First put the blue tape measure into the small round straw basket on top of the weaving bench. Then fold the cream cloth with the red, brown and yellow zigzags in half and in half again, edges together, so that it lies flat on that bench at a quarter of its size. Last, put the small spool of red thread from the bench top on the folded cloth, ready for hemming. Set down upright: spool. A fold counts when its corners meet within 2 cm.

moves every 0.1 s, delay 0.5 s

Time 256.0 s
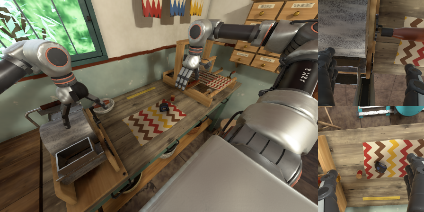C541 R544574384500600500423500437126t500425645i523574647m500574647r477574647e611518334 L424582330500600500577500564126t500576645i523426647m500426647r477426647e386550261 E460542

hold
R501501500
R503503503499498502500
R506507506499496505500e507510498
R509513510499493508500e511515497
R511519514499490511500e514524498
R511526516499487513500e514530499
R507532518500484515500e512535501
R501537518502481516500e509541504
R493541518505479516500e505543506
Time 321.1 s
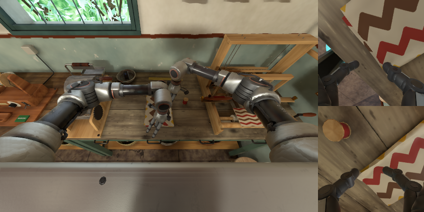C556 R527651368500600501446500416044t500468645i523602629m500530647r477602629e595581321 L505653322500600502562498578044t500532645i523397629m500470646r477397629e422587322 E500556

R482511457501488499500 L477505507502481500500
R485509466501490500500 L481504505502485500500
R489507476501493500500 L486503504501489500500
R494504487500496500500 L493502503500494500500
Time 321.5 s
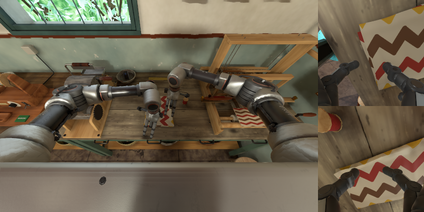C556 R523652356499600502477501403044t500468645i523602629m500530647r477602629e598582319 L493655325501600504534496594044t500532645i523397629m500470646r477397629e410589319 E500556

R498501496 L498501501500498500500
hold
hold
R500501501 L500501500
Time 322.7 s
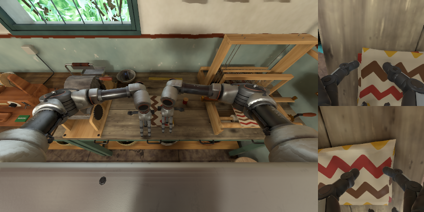C556 R514660335499600505499505400044t500468645i523602629m500530647r477602629e595588318 L482660329499600507500493600044t500532645i523397629m500470646r477397629e400592314 E500556

R500502500 L501502500
R500501500
R502501500 L500501500
R504502500 L500501500
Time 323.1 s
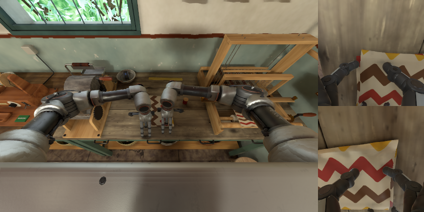C556 R514663335499600505499505400044t500468645i523602629m500530647r477602629e595589318 L482663329500600507500493600044t500532645i523397629m500470646r477397629e401593313 E500556

R506502500 L500502500
R506501500
R506501500 L500501500
R505502499 L500502499
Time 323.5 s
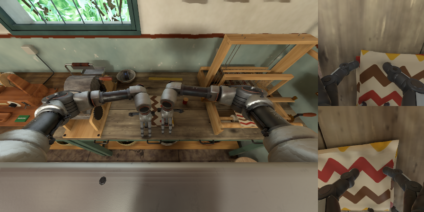C556 R514664335499600505499505400044t500468645i523602629m500530647r477602629e594590317 L482664329500600507500493600044t500532645i523397629m500470646r477397629e401593313 E500556

hold
L500500500
hold
hold
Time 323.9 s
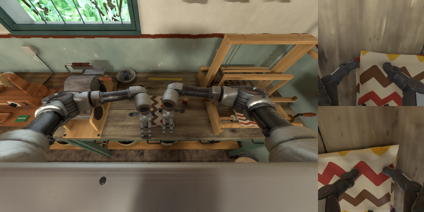C556 R516664335499600505499505400044t500468645i523602629m500530647r477602629e596590317 L482664329500600507500493600044t500532645i523397629m500470646r477397629e401594313 E500556

R499500501
R494500500 L500501501
R489500500 L500502501
R492501500 L500503501
R497503500
R500504500 L500503501m500500501
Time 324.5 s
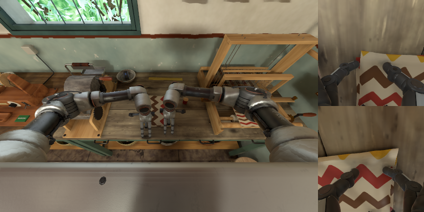C556 R517665334499600505499505400044t500468645i523602629m500530647r477602629e598590316 L482665329500600507500493600044t500532645i523397629m500470646r477397629e401594312 E500556

R501504501
hold
R500503501m500501501
L500502501
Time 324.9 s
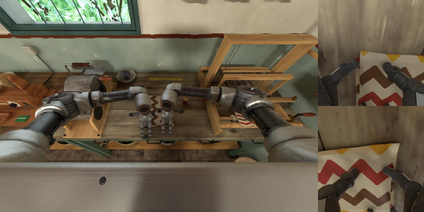C556 R514665334500600505499505400044t500468645i523602629m500530647r477602629e595590317 L482665329500600507500493600044t500532645i523397629m500470646r477397629e401594313 E500556

R501502501
R503502501m500502502
R505502500 Lm500499502
R506502500
R507503500
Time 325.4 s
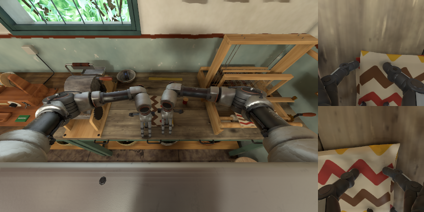C556 R514665335499600505499505400043t500468645i523602629m500529646r477602629e594591317 L482665330500600506500494600044t500532645i523397629m500470646r477397629e401594313 E500556

R507503500m500503501
R507503500
L499503501
Lm500498501
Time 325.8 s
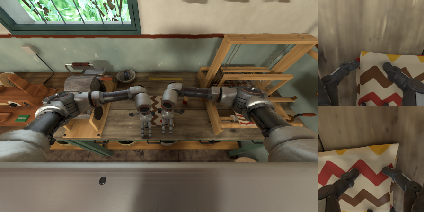C556 R515665334499600505499505400043t500468645i523602629m500529647r477602629e595591317 L482665330500600507500493600044t500532645i523397629m500470646r477397629e401594313 E500556

Rm500504501 Lm500498500
hold
R502503501
R504503501
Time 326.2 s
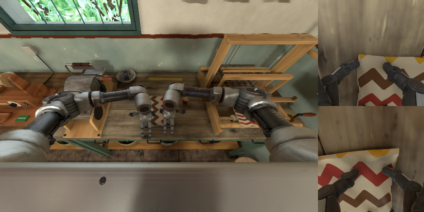C556 R517665334499600505499505400043t500468645i523602629m500529647r477602629e598590316 L482665330500600506500494600043t500532645i523397629m500471647r477397629e401594313 E500556

R506501501m500504501 Lm500498501
R505493503m500504501
R503485507499500500500 L499501501
R500485520497501500500m500500499 L499493503500500500500
R497491532497501500500m500498499 L500485506499500500500
R496499537497501500500m500497499 L501485516498501500500m500501500
R498505537498501500500 L502490527497501500500m500501499
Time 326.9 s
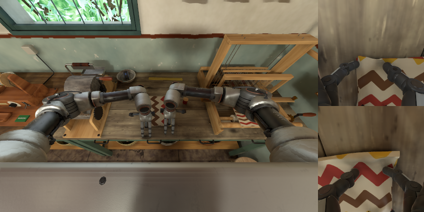C556 R518665334499600505499505400044t500468645i523602629m500530647r477602629e599590316 L482665330500600507500493600044t500532645i523397629m500470646r477397629e401594313 E500556

R499509527499500500500 L503495535497500500500
R499512514 L504500538497500500500
R500508505500500500500 L504503536498501500500
L503505531498501500500
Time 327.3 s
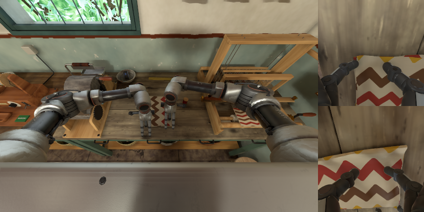C556 R519660342499600502498502400046t500468645i523602629m500532647r477602629e597587318 L482662331500600506500494600045t500532645i523397629m500469647r477397629e401592313 E500556

L502509521
L502511511500500500500
L500508504
hold
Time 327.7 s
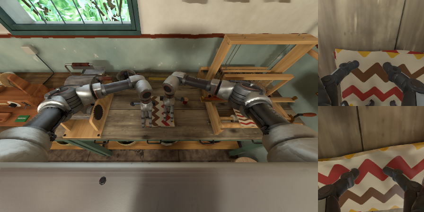C556 R518663354500600498498498400044t500468645i523602629m500530646r477602629e591588319 L483659345500600501501499600044t500532645i523397629m500470646r477397629e406590317 E500556

hold
hold
R500503501 L500503500
R500507502 L500507500
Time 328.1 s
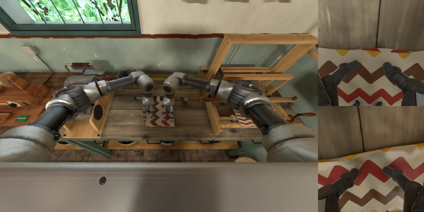C556 R518664354499600498498498400044t500468645i523602629m500530646r477602629e591588319 L484662354500600498502502600044t500532645i523397629m500470646r477397629e412590319 E500556

R500508501 L500509500
R500507500 L500508500
R500507500 L500506500
R500505500
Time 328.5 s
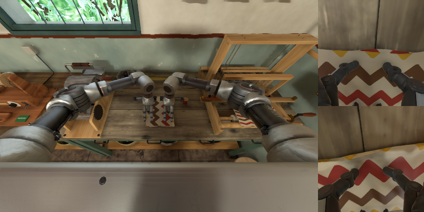C556 R518664354499600499498499400044t500468645i523602629m500530646r477602629e591588320 L484663355500600498502502600044t500532645i523397629m500470646r477397629e412590319 E500556

L500505501m500500501
Rt500500501m500500501 L500504501
Rm500500501
hold
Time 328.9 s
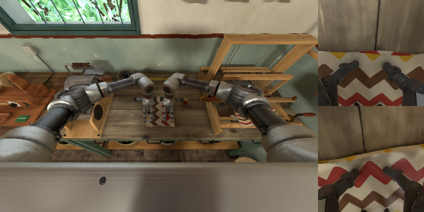C556 R518666355499600499498499400044t500469644i523602629m500530646r477602629e590589320 L484666355500600499502501600044t500531645i523397629m500470646r477397629e412592319 E500556

hold
Rt500502500m500497500 Lt500498500m500503500
R501504497500500500500t500508500m500492500 L500504498500500500500t500492500m500508500
R500504494t500506500m500494500 L500504494t500489500m500512500
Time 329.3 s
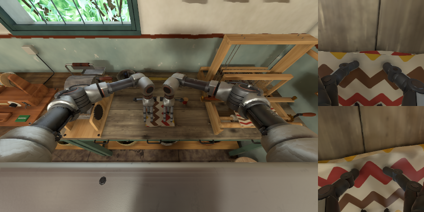C556 R518666355499600499498499400044t500468645i523602629m500530646r477602629e590589320 L484665355500600499502501600044t500532645i523397629m500470646r477397629e412591319 E500556

R500504493500500500500t500508498i500499502m500489497r500498502 L500504493t500489500
R501504494t500515496i500496503m500478493r500494505 L499504495t500493499i500502502m500510498r500502502
Rt500520493i500494505m500473489 L499503497t500486496i500506505m500520493r500505504
R500503499t500518494i500494505m500478491r500494505 Lt500481493m500527488r500506505
Rt500515495i500494505m500485494r500494505 Li500506505r500506505
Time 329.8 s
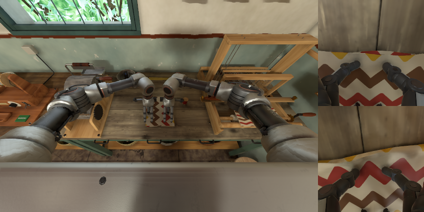C556 R518665354499600500498500400038t500471645i523602629m500527646r477602629e591589320 L484665354500600499502501600038t500530645i523397629m500474646r477397629e412592318 E500556

Rt500510498i500494505m500492498r500494505 Lt500489497i500506505m500510496r500506505
Rt500507499i500493505m500494499r500493505 L500501500t500494499i500506505m500504500r500506505
Rt500505500i500493504m500497501 Lt500497500i500507505m500500501r500507505
Rt500503500i500493504m500500501 Lt500499501m500499502
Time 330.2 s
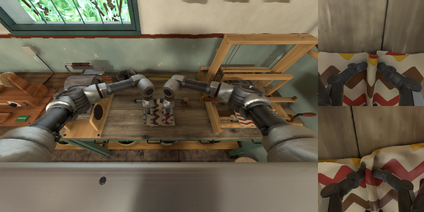C556 R518666352499600500498500400001t500485641i523598632m500504639r477597634e592589319 L484666352500600499502501600010t500518643i523400632m500490643r477400632e411592318 E500556

Rt500501501i500493504m500502502r500497501 Lt500500501i500502501m500497502r500502501
Rt500500501i500493504m500503502r500499501 Lt500501501m500496502
Rt500499501i500497502m500504502 Lt500501501m500497502
Ri500502499m500504502r500501499 Lt500502501i500499499m500497502r500498499
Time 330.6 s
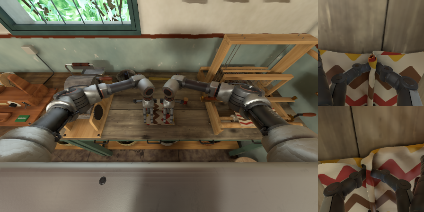C556 R518666352499600500498500400001t500487642i523591638m500505641r477591639e592589319 L484666352500600499502501600001t500514642i523407637m500495642r477407637e411592318 E500556

Rt500498502i500507496r500506495 Li500497498m500497502r500497498
Ri500509494m500503502r500508494 Li500495497r500496497
Ri500509494r500511492 Li500494496r500493495
Rt500503500i500507495m500495499 Lt500497500i500496497m500505498
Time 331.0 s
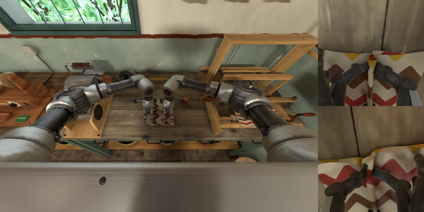C556 R518666352499600500498500400003t500487643i523583643m500508643r477588640e592589319 L484666352500600499502501600004t500513643i523410639m500492644r477410639e411592318 E500556

Rt500509496i500501499m500485493r500505496 Lt500491497i500498498m500514493r500494496
R501502500t500516493i500495503m500476487r500499500 Lt500485494i500501501m500523488r500500499
Rt500515493i500494504m500478488r500496503 Lt500485494i500503502m500521489r500504503
Ri500494504r500496503 Li500503502m500521489r500506505
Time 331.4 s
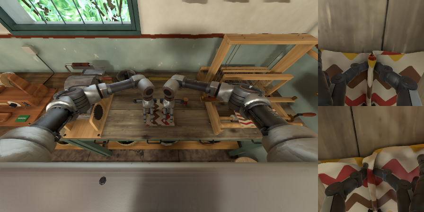C556 R518666352499600501498500400006t500487643i523590639m500511645r477590639e592589319 L484666352500600499502501600006t500514643i523406636m500490645r477409639e411592318 E500556

R500502500i500494504r500498501 Li500503502r500507504
Ri500493504r500499501 Lt500485493i500505503
Ri500493504 Li500505503m500522488r500502501
Ri500493503r500501499 Li500505503
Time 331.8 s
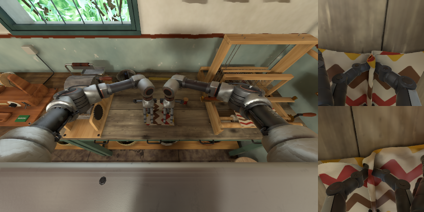C556 R518666352499600500498500400000t500489643i523591638m500507644r477593637e592589319 L485666352500600499502501600000t500512643i523406637m500494644r477405636e411592318 E500556

Li500505503
Li500504502
Ri500499501
Li500502501
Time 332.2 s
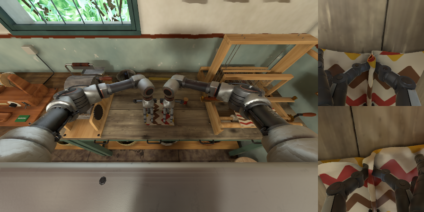C556 R518666352499600500498500400000t500489643i523584642m500507644r477588641e592589319 L484666352500600499502501600000t500511643i523411640m500494644r477415643e411592318 E500556

Li500503501
hold
Li500503501
R500500499 L499500499i500503501
R500491494 L500490494500500500500
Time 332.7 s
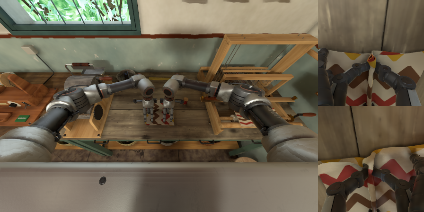C556 R518666352499600500498500400000t500489643i523578645m500507644r477584643e592589319 L484666352500600499502501600000t500511643i523417643m500494644r477416643e411592318 E500556

R500479489 L500479488
R499469483 L500468482
R499463477 L500463477
R499462472 L499463473500500500500
R499464470 L500464470
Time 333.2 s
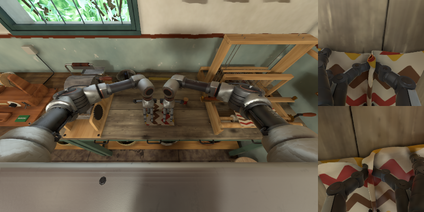C556 R518665351499600500498500400000t500489643i523578645m500507644r477584643e592589319 L484665351500600499502501600000t500511643i523421645m500494644r477416643e411592317 E500556

R499468468 L500468469
R499472468 L500472469
R500478474 L500479474
R500485481 L500485481
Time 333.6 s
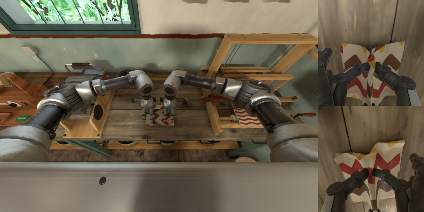C556 R517651343499600501498501400000t500489643i523578645m500507644r477584643e596584319 L484651343500600500502500600000t500511643i523422645m500494644r477416643e406587318 E500556

R500493491 L500492491
L500498498
R499500501
hold
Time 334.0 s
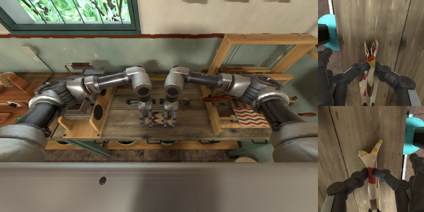C556 R517638329499600501498501400000t500489643i523578645m500507644r477584643e600579320 L484637329500600501502499600000t500511643i523422645m500494644r477416643e402583318 E500556

hold
hold
hold
hold
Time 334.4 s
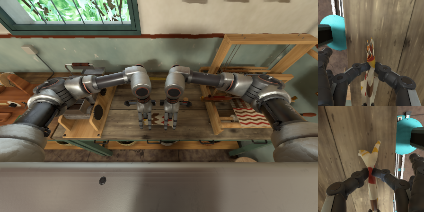C556 R517635325499600500498500400000t500489643i523578645m500507644r477584643e600578320 L484634325500600500502500600000t500511643i523422645m500494644r477416643e402582319 E500556

hold
hold
hold
hold
